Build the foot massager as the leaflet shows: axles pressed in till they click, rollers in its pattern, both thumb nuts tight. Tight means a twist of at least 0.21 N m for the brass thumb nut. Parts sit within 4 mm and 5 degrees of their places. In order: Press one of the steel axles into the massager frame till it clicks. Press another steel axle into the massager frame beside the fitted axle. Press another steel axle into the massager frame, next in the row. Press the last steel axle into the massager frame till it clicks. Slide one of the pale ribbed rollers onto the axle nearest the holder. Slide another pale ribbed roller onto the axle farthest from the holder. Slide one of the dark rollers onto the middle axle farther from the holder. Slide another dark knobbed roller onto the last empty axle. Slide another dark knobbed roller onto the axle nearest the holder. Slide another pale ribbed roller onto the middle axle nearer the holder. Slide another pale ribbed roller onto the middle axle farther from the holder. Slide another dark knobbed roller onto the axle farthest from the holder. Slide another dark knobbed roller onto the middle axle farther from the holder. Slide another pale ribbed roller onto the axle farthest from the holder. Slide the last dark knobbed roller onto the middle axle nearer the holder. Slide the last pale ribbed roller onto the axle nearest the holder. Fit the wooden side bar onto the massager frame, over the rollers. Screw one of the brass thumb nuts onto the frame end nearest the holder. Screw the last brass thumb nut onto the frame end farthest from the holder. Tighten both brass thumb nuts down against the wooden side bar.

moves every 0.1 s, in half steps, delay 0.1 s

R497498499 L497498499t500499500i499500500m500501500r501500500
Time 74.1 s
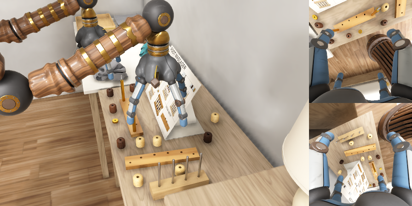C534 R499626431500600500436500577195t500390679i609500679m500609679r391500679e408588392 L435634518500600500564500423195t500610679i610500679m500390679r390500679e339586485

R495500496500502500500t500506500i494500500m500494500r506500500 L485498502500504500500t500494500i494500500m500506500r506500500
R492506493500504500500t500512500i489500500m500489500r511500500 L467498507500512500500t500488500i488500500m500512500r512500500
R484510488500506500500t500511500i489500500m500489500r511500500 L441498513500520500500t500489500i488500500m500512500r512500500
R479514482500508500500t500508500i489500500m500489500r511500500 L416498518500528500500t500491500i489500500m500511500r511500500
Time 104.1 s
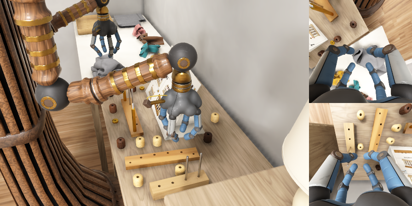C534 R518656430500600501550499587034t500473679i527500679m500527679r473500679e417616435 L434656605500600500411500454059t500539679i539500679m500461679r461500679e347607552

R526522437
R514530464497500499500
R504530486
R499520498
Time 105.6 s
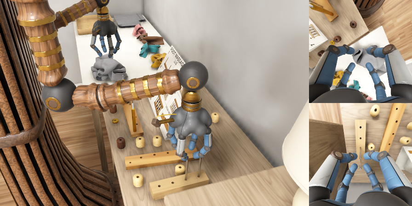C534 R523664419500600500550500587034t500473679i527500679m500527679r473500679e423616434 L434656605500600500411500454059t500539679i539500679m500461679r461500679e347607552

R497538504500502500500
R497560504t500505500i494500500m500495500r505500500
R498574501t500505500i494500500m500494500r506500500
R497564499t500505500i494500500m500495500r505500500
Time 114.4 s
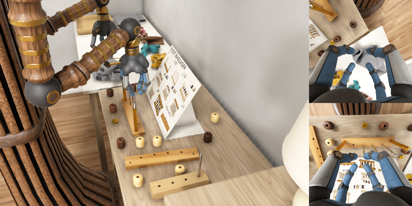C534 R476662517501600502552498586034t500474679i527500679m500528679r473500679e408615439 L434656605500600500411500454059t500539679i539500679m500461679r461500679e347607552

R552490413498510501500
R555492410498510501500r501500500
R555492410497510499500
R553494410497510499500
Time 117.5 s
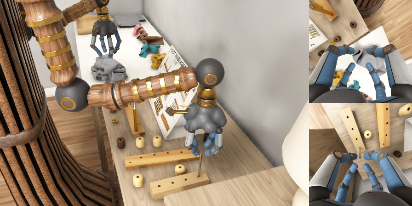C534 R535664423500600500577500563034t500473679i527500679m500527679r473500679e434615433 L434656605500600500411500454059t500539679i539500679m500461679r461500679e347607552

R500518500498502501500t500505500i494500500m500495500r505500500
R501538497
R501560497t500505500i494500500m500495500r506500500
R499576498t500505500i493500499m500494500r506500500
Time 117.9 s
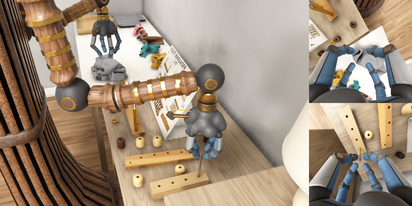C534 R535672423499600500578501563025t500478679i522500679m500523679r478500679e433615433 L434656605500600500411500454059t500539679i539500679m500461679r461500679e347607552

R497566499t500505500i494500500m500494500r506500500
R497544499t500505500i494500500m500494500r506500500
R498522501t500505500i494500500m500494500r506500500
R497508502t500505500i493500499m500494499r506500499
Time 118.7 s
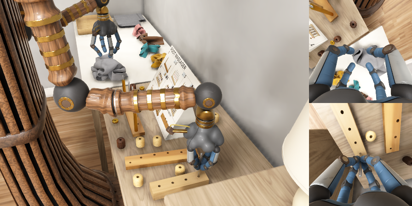C534 R535683423500600500578501563005t500488680i512500680m500512680r488500680e432615433 L434656605500600500411500454059t500539679i539500679m500461679r461500679e347607552

Rt500508495i487500492m500489493r513500492
R499498498t500513493i481500489m500485490r519500489
R499482498t500514493i480500488m500483489r520500488
R499460498t500513493
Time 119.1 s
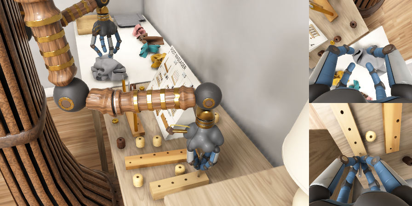C534 R535683423499600500578501563003t500488679i511500679m500510679r489500679e432615433 L434656605500600500411500454059t500539679i539500679m500461679r461500679e347607552

R497446502
R495442507
R489452525
R480464546
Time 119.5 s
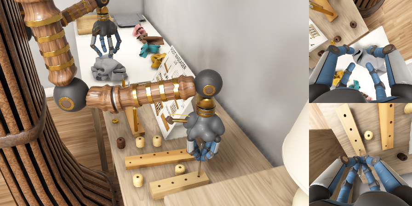C534 R535671424500600500578500563002t500489679i511500679m500511679r489500679e432615433 L434656605500600500411500454059t500539679i539500679m500461679r461500679e347607552

R469478568
R461486586
R458490593
R456494594
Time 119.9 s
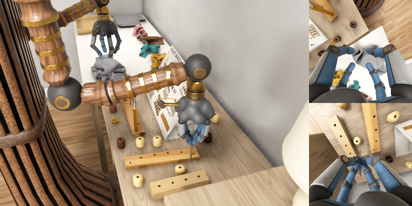C534 R528667441500600499578501563002t500489679i511500679m500511679r489500679e427616435 L434656605500600500411500454059t500539679i539500679m500461679r461500679e347607552

R457498591
R454502590
R453502588e473500513
R452504589
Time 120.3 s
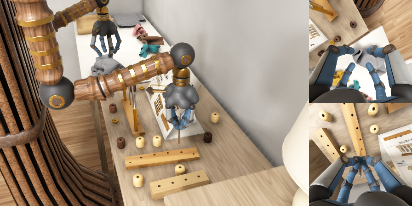C534 R518667461500600499578501563002t500489679i511500679m500511679r489500679e420616437 L434656605500600500411500454059t500539679i539500679m500461679r461500679e347607552

R451502588
R449502589
R447502585
R444504584
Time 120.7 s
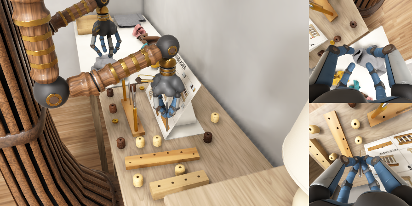C534 R507668481500600499578501563002t500489679i511500679m500511679r489500679e415615439 L434656605500600500411500454059t500539679i539500679m500461679r461500679e347607552

R440504582
R436504578
R430506572i481498488
R425510563
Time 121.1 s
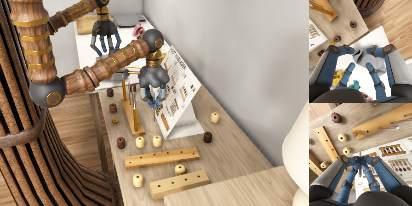C534 R494669499500600499578501563002t500489679i511500679m500511679r489500679e412615439 L434656605500600500411500454059t500539679i539500679m500461679r461500679e347607552

R424514545
R430516526
R448522509
R471524498
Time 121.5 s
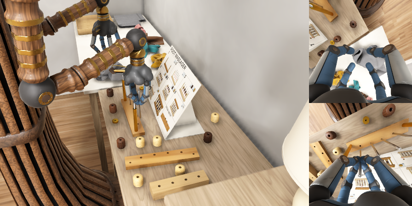C534 R477673509500600499578501563002t500489679i511500679m500511679r489500679e402614438 L433656605500600500411500454059t500539679i539500679m500461679r461500679e347607552

R489520497
R498512497
R499506498
R499504498
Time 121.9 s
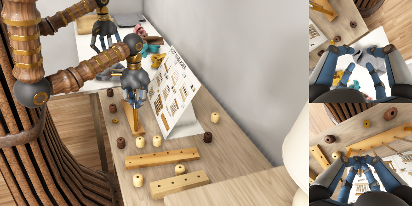C534 R476676508500600499578501563002t500489679i511500679m500511679r489500679e401614438 L434656605500600500411500454059t500539679i539500679m500461679r461500679e347607552

hold
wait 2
R498500497
hold
hold
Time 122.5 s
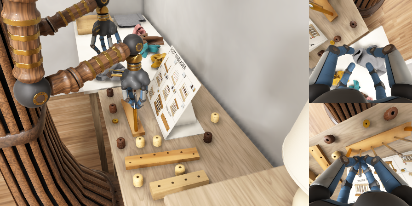C534 R476677508500600500578501563002t500489679i511500679m500511679r489500679e401614438 L434656605500600500411500454059t500539679i539500679m500461679r461500679e347607552

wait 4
R500498496
hold
hold
hold
R499510498
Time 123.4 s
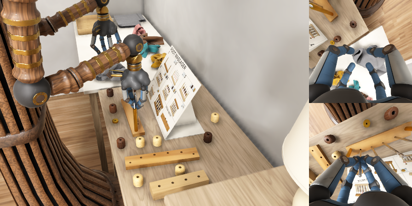C534 R476677508500600500578501563002t500489679i511500679m500511679r489500679e400614438 L434656605500600500411500454059t500539679i539500679m500461679r461500679e347607552

R501520497i481499488r519499488
R503518496e494498506
R501512497
R498510497
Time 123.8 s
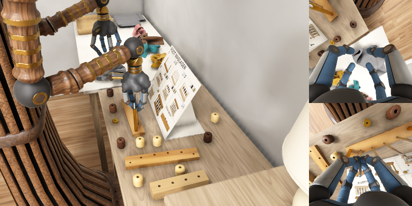C534 R476680508500600499578501563002t500489679i511500679m500511679r489500679e400614438 L434656605500600500411500454059t500539679i539500679m500461679r461500679e347607552

R498512497
R499516498
R499518498
R500514496
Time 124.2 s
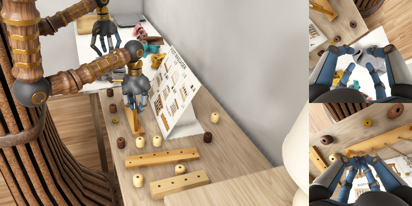C534 R476683508500600500578501563002t500489679i511500679m500510678r489500679e400613438 L433656605500600500411500454059t500539679i539500679m500461679r461500679e347607552

hold
R500504496
R500494496
R501492497
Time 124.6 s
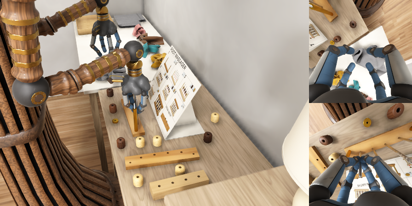C534 R476683508500600500578500563002t500489679i511500679m500511678r489500679e400614438 L433656605500600500411500454059t500539679i539500679m500461679r461500679e347607552

hold
hold
hold
R498498497t500506497i490500495m500491495r510500495
